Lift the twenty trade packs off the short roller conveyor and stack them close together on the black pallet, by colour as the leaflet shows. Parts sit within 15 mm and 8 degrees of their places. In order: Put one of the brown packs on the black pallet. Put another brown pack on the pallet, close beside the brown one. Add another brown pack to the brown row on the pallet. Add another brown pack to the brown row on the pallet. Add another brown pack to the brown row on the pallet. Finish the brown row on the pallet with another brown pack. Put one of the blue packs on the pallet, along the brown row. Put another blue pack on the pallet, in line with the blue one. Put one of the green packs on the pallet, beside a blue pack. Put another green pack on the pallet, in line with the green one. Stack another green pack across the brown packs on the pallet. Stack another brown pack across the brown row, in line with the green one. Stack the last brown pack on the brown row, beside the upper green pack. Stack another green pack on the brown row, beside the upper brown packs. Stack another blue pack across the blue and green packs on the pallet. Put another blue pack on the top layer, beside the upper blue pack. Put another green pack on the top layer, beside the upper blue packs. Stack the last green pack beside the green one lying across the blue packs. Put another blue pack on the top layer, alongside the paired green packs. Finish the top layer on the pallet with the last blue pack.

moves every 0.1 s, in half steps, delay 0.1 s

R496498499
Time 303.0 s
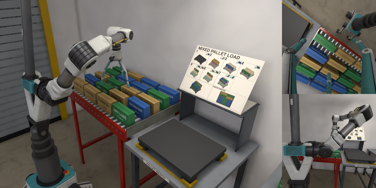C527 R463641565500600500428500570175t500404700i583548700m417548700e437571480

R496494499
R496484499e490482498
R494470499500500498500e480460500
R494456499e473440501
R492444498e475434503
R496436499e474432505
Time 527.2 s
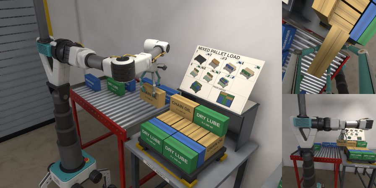C527 R519658558502600501424502435077t500459703i541522700m459522700e475586477

R578494390
R578496390
R580494390499498496500
R580494390
R582494391
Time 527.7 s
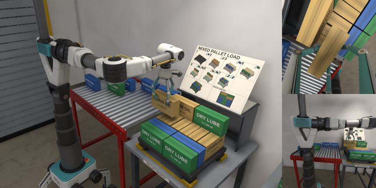C527 R538658533502600501424502435077t500459703i541522700m459522700e470584472

R582494393e507504506
R581494394e514512511
R581496394
R583494395
R585494395
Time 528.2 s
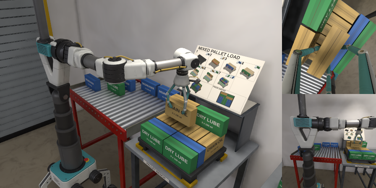C527 R557658510502600501424503435077t500459703i541522700m459522700e472585474

R586494402
R584494409
R571496427
R554496448
R529494471
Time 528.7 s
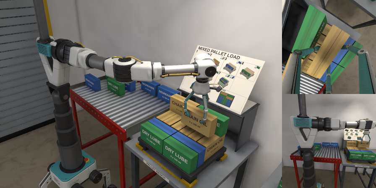C527 R576658489502600502424503435077t500459703i541522700m459522700e484589486

R508494489
hold
hold
hold
hold
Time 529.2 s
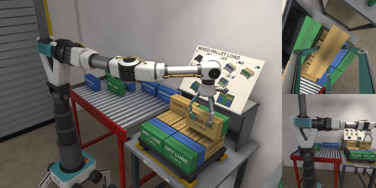C527 R579658487503600501424503435077t500459703i541522700m459522700e485589488

R493492503
R491492504
hold
hold
hold
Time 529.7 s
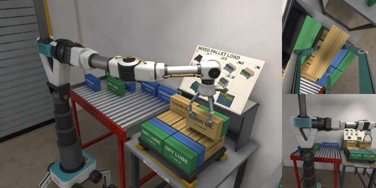C527 R578658487503600501424503435077t500459703i541522700m459522700e485589488

R490498508
R488504516502498500500
R486514519
R488520516
R490526510
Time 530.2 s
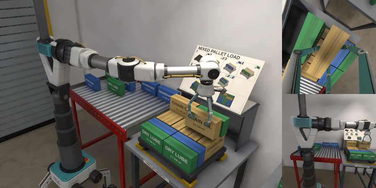C527 R577661490502600501425503434077t500459703i541522700m459522700e484589487

R493526505
R493524503
R494516501
R494506501
hold
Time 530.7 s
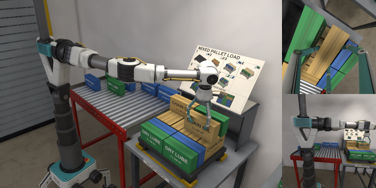C527 R577666490502600501425503434077t500459703i541522700m459522700e484590486

hold
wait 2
Rt500499500i512507500m488507500
Rt500501500i517510500m483510500
Rt500501500
R496498501t500501500i517510498m483510498
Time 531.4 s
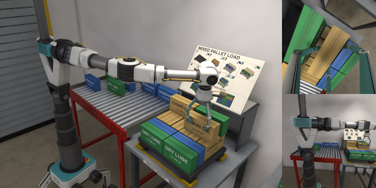C527 R577666490503600502425503434097t500458703i553530700m446529700e484590486

R496500501i511507499m489507499
Ri508505500m492505500
Ri504502501m496502501
Ri504502501m496502501
R494496501i505502501m495502501
Ri505503500m495503500
Ri505503500m495503500
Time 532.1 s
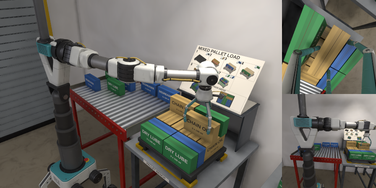C527 R577666490503600502425503434126t500458703i572541700m427540700e484590487

hold
hold
R494490499506502493500
R492484498513502484500
R489478496521502476500
R489476496527500471500e443480439
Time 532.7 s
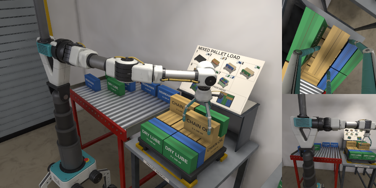C527 R577665491510599508425512435130t500459703i575543700m424542700e479587480

R489482496527500469500e439488440
R489492496529500467500
R487500495529502467500i500501500m500501500
R487502493529502467500
R489502496529502469500m500501500
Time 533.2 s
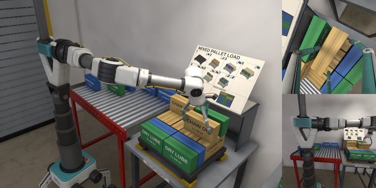C527 R577663491533590527432543441131t500459703i575543700m424543700e463585467

R490502498529500469500
R495502503524500474500
R504502509519500479500
R514500519m500501500
R523498525505500495500
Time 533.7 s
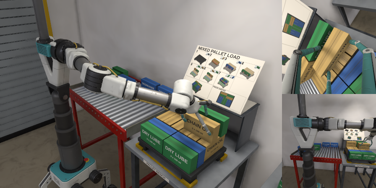C527 R579663492548578541441563450132t500459703i575544700m423544699e454591461

R527498528m502499500
R525498526i500499499
R515498517i500498499m503497501
Ri500497499m502496501
R492494498i500496500
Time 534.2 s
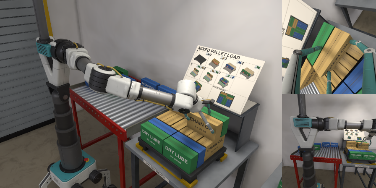C527 R583663496548577541441564450131t500459703i576544699m425544699e458591463

R486490491i500497501m502496501
R486490491i499499502m501498501
R489494496i499502501m499501500
Rm498503499
hold
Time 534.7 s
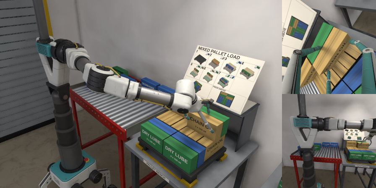C527 R582662495549577541441564450130t500459703i575543700m425542700e456591462

hold
Rm500501500
hold
R498498502
hold
hold
R498498502
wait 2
R495480497t500484496i496498500m505497500
R489460494i491495500m510494500
R478440499495500503500i491495500m510494500
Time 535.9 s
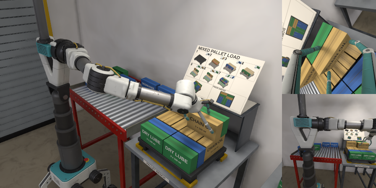C527 R582661494549577541441564450132t500451701i573542700m427542700e455590462

R469430512492500509500t500496499i491495499m510494500e498468500
R458438534484500517500i491495500m510494500e505460505
R453454558478500526500i490495500m510494500
R447472577473500531500i489494500m510494500
R445486589472500535500i491495500m504498500
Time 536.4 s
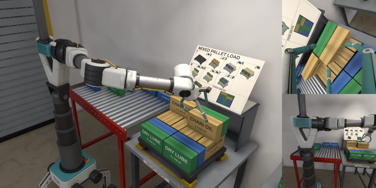C527 R573650499540586533435552445113t500443699i557533700m444532699e455579462

R444494592470500537500i496498500m505498500
R442498592469500539500t500502500i499499500
R441500594470500537500t500507500i494496500m508495500
R439500596470500535500t500501500i498499500m501499500
R434500601475500530500t500498500
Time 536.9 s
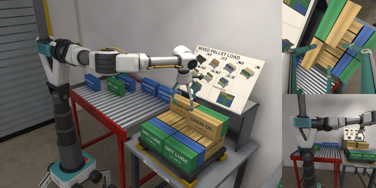C527 R559650518515598512425519437097t500447699i548528700m452528699e468575472

R427500605481500523500i502501500e555538542
R420500608489500514500t500498500
R416500609
R416502609
R413504611
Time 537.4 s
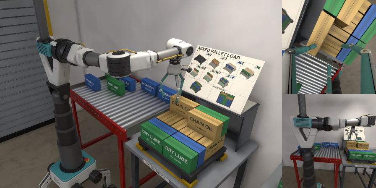C527 R543651540502600501424503436101t500443699i549528700m450529699e476581478

R415508611
R415512611
R413518611
R413520611
R416522609
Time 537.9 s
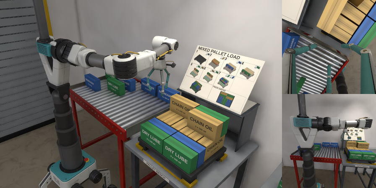C527 R524654565502600501424502435101t500443699i549528700m450529699e483587486

R416522609500498502500
R416524609
R416524609
R416524609
R414522609e538552594
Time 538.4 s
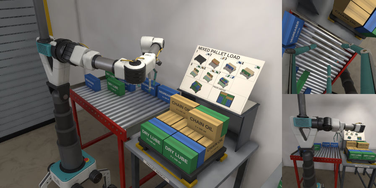C527 R507659589502600501424502435101t500443699i549528700m450529699e494601504

R414524609
R416522609
R415524611
R416524609
R414522609
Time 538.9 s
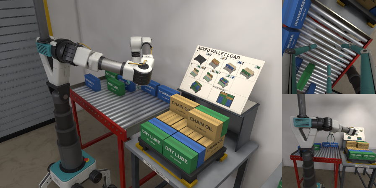C527 R489665613501600500424501435101t500443699i549528700m450529699e500613530

R414522609e506520618
R416524609e500512618
R416524609e496500618
R416524607e487500618
R416522609e479504620
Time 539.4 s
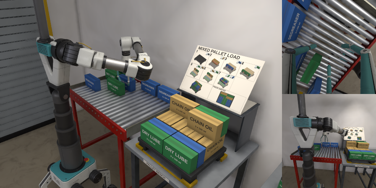C527 R470671637501600500424501435101t500443699i549528700m450529699e500616559

R416522609e469512618
R416524607
R419522606
R422522598
R433518584
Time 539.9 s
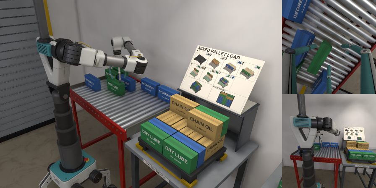C527 R453677661501600500424501435101t500443699i549528700m450529699e491619585

R448514563
R468506536
hold
R495498503
hold
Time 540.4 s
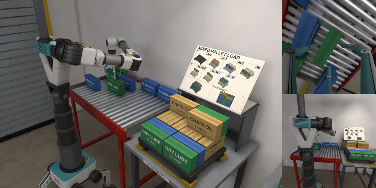C527 R445679671501600500424501435101t500443699i549528700m450529699e486620594

hold
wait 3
R496498497
hold
hold
hold
